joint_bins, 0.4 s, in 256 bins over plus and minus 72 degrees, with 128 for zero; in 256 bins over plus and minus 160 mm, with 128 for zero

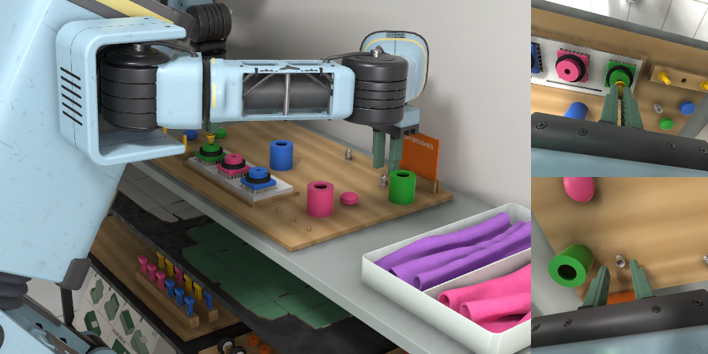R joints 116 29 -93 76 -91 85 -133, 605 -185 56, 0 0 -100, 0 100 0, 31. L joints 128 30 -99 124 93 -82 93, 383 88 100, 1 0 -100, 1 100 0, 6. Torso joints 377. Base. Camera -385 -1217 612, 52 76 -38, 82 -57 0

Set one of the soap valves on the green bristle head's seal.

128 128 128 128 128 128 128 71 126 128 127 128 125 129 129 0 128 128 128 128
